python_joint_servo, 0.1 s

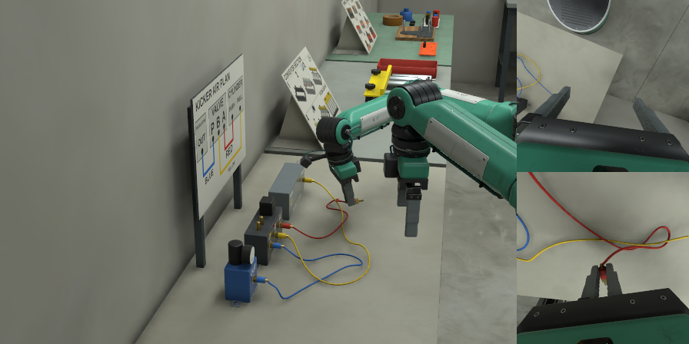R joints 87 56 -88 106 -84 101 35, 519 -310 85, -23 -6 -97, 27 -96 0, 13. L joints 137 58 -106 113 -59 103 -125, 454 298 346, 0 0 -100, 0 100 0, 110. Torso joints 601. Base. Camera 632 1483 936, 7 -92 -39, -100 -7 -2
right.servo_j([1.521, 0.972, -1.538, 1.851, -1.461, 1.765, 0.618])
right.gripper.move(0.013)
left.servo_j([2.386, 1.017, -1.852, 1.970, -1.022, 1.797, -2.186])
left.gripper.move(0.110)
torso.move(0.601)
base.move(0.000, 0.000, 0.000)

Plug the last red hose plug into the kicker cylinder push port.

right.servo_j([1.567, 0.954, -1.584, 1.846, -1.501, 1.783, 0.320])
right.gripper.move(0.000)
left.servo_j([2.392, 1.013, -1.849, 1.961, -1.015, 1.805, -2.187])
torso.move(0.596)
